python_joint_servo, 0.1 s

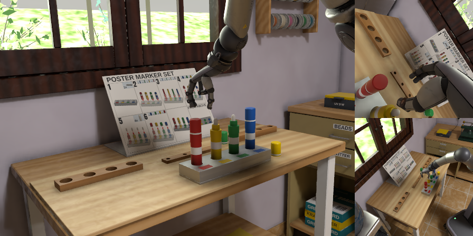R joints 138 -7 -49 128 122 -28 -99, 383 -408 202, 1 0 -100, 72 -69 1, 44, tips 13 11 105, 20 68 105, 5 68 105, -8 33 55. Torso joints 835. Base. Camera 457 523 365, -1 -98 -21, -100 2 -4
arm.servo_j([2.416, -0.127, -0.856, 2.242, 2.130, -0.496, -1.725])
arm.gripper.move(0.044)
arm.move_thumb(0.013, 0.011, 0.105)
arm.move_index(0.020, 0.068, 0.105)
arm.move_middle(0.005, 0.068, 0.105)
arm.move_ring(-0.008, 0.033, 0.055)
torso.move(0.835)
base.move(0.000, 0.000, 0.000)

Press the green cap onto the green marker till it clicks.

arm.servo_j([2.400, 0.021, -0.955, 2.155, 2.051, -0.513, -1.729])
arm.gripper.move(0.046)
arm.move_thumb(0.013, 0.010, 0.105)
arm.move_middle(0.005, 0.069, 0.106)
